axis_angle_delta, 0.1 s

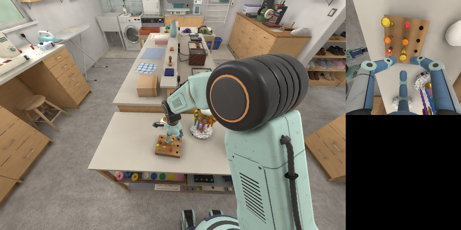R 419 209 130, 0 0 -100, 85 -53 0, 35, tips 0 -25 147, 22 13 147, -22 13 147. Base. Camera 51 210 742, 66 0 -75, 0 -100 0

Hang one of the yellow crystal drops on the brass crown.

position: -0.1 0.4 -1.0; rotation: 0.00 0.00 -1.00 0.5; gripper: 3.5; thumb: 0.0 0.0 0.0; index: 0.1 0.0 0.0; middle: -0.1 0.1 0.0
